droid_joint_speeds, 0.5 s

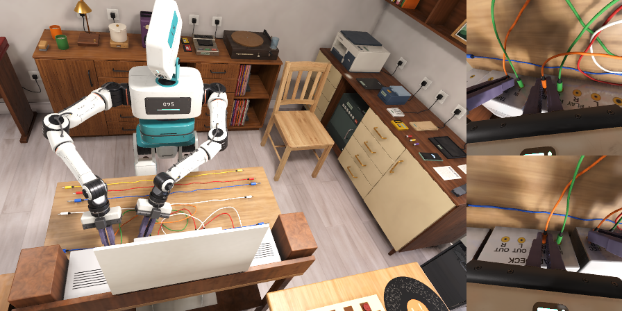R joints 98 40 -111 75 -91 52 -142, 665 -259 54, 42 10 -90, -1 99 10, 10. L joints 87 -5 -98 52 80 -49 69, 642 -143 53, 43 -37 -82, 0 91 -41, 10. Torso joints 304. Base. Camera 1222 -79 1151, -65 27 -71, 23 96 16

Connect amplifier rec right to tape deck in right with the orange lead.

[0.00, 0.01, 0.00, 0.02, -0.01, -0.01, 0.00, 0.80, 0.00, 0.01, 0.00, 0.01, 0.00, 0.00, 0.00, 0.80, 0.000, 0.000, 0.000, 0.000]
